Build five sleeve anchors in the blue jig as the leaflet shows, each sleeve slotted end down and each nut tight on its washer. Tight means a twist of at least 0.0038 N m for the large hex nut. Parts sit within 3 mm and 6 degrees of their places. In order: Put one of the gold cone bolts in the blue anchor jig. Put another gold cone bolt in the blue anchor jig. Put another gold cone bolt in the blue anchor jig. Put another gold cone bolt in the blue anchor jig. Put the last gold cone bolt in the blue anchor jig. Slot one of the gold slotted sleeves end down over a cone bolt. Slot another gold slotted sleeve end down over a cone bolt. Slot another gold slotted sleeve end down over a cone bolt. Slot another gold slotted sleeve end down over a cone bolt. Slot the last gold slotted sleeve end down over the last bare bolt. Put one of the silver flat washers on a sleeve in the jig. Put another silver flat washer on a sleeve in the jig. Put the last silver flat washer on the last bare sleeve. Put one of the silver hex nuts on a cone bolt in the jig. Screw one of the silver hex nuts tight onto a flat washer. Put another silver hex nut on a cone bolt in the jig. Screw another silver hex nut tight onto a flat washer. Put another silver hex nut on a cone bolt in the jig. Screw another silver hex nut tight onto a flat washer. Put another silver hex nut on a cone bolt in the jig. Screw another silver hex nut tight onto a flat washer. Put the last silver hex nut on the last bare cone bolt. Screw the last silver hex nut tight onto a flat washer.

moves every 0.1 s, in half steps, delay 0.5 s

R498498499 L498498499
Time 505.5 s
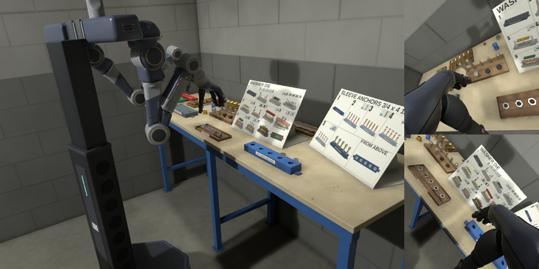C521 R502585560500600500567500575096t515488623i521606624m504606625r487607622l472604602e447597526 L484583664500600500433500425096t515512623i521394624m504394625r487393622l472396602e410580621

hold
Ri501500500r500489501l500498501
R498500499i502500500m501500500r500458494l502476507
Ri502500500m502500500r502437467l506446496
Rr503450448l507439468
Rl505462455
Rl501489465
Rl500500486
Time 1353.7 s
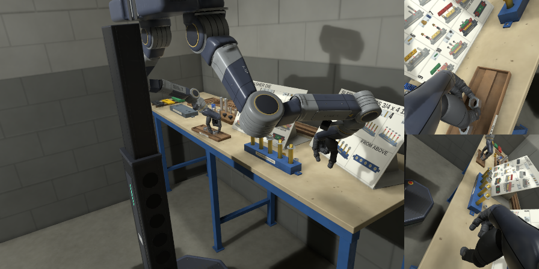C521 R592612465500600500465501594023t516520624i515573625m507543574r490541566l479539560e532555422 L508641634500600500400500508009t515470624i515436626m507456564r490458557l479459551e420559605

L498486500t500496499m500501504r500501503
L498490500l501501502
L498494499
hold
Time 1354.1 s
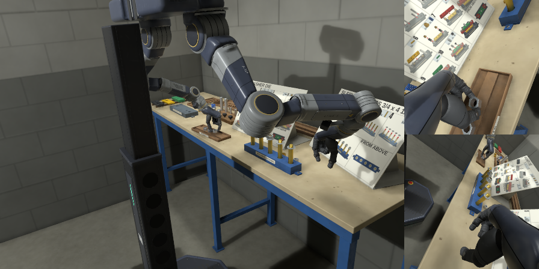C521 R592612465500600500465501594023t516520624i515573625m507543574r490541566l479539560e532555422 L508639634500600500400500508010t515470624i515436625m507455563r490458556l478458551e419558607

hold
hold
L500494498
L501488498500502500500
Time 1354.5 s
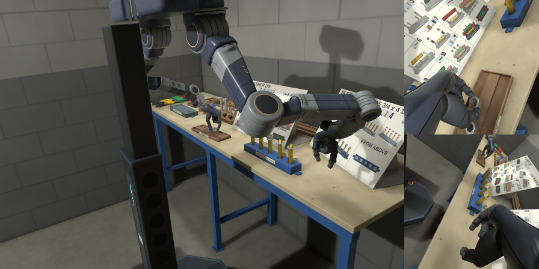C521 R592612465500600500465501594023t516520624i515573625m507543574r490541566l479539560e532555422 L508636634500600500400500508010t515470624i515435626m507456567r490459560l479460554e418557607

L501480496
L502472491502504500500
L505462486500506500500
L507454486500506500500
L509452486500504500500
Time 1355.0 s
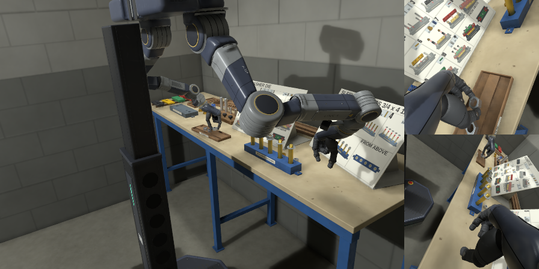C521 R592612465500600500465501594023t516520624i515573625m507543574r490541566l479539560e532555422 L508635633500600500400500508010t515470624i515435626m507456567r490459560l479460555e418557607

L510452481500506500500e496478517
L515452476500508498500
L518456471500508500500
L525462465498510500500
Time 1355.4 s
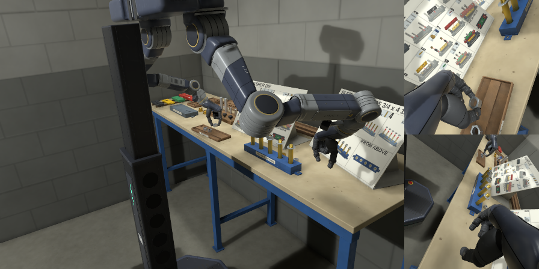C521 R592612465500600500465501594023t516520624i515573625m507543574r490541566l479539560e532555422 L510627631500600501401499512010t515470624i515435626m507456567r490459560l479460555e416553609

L530466460498512500500
L534472451500512500500
L538474444500512498500
L540476441500512498500e534500521
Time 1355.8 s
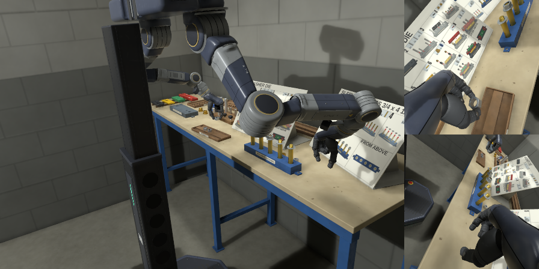C521 R592612465500600500465501594023t516520624i515573625m507543574r490541566l479539560e532554422 L512618627500600501401500517010t515470624i515435626m507456567r490459560l479460555e415550612

L538476444500510500500
L533480449
L532484451500498498500
L527488457500492498500
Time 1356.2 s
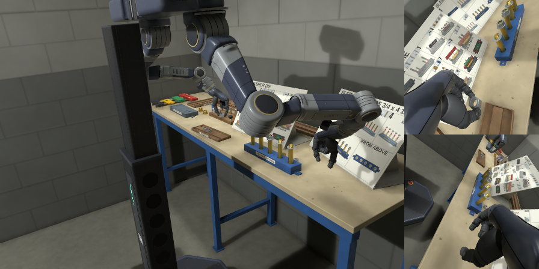C521 R592612465500600500465501594023t516520624i515573625m507543574r490541566l479539560e532554422 L521610616500600500404500527010t515470624i515435626m507456567r490459560l479460555e420549616

L524494464500484500500
L521498466500478500500
L519500469500474500500
L518500471500472500500
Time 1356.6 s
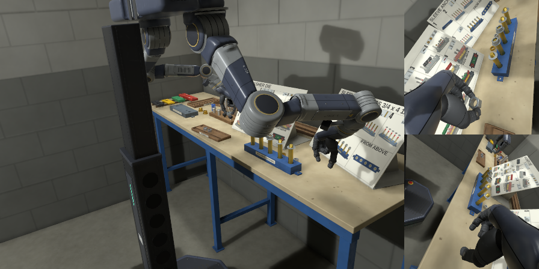C521 R592612465500600500465501594023t516520624i515573625m507543574r490541566l479539560e532554422 L528606605500600500405500531010t515470624i515435626m507456567r490459560l479460555e426549619

L518498471502472500500
L518498471502472500500
L518500471500470498500
L518500473500470498500
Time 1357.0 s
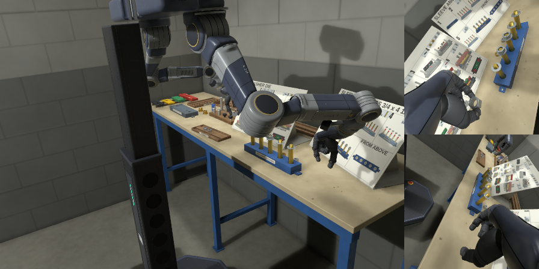C521 R592612465500600500465501594023t516520624i515573625m507543574r490541566l479539560e532554422 L534605597500600500402500518010t515470624i515435626m507456567r490459560l479460555e431555617

L518502471500472500500
L518502471500472500500
L518502473502472500500e537530454
L518500471502472500500
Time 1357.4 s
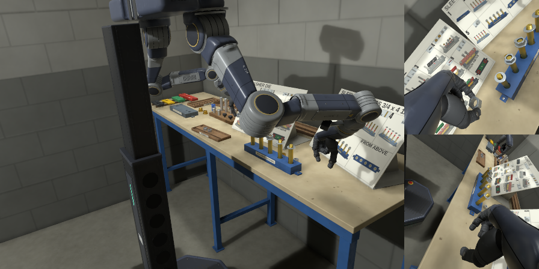C521 R592612465500600500465501594023t516520624i515573625m507543574r490541566l479539560e532554422 L538606591500600500400500495010t515470624i515435626m507456567r490459560l479460555e436564608

L518500471500472500500
L518500471500472500500
L516502472500472500500
L514504474500474500500
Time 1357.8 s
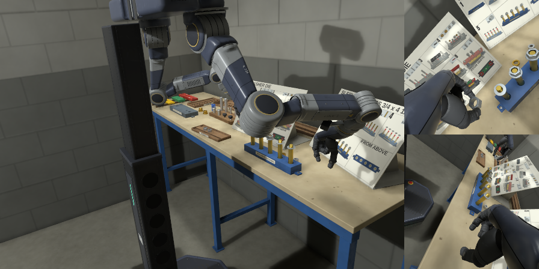C521 R592612465500600500465501594023t516520624i515573625m507543574r490541566l479539560e532554422 L543606584500600500404500473010t515470624i515435626m507456567r490459560l479460555e442573597

L513504478502478500500
L511506485502484500500
L507508488500488498500
L503508493
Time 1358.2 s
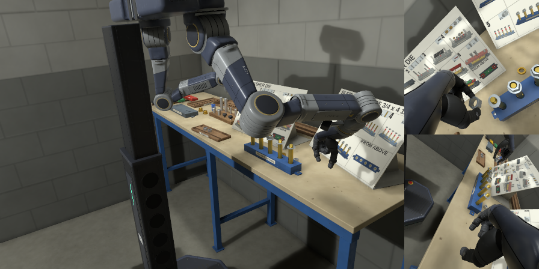C521 R592612465500600500465500594023t516520624i515573625m507543574r490541566l479539560e532555422 L548606578500600500412500453009t515470624i515435626m507456567r490459560l479460555e450578586

L500506498500498500500
L498506499
L498504500
hold
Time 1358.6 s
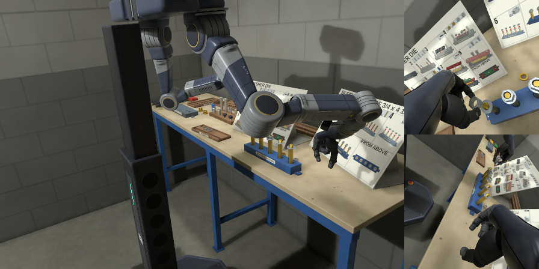C521 R592612465500600500465501594023t516520624i515573625m507543574r490541566l479539560e532555422 L551608573500600501420500440009t515470624i515435626m507456567r490459560l479460555e458578586

hold
hold
hold
hold
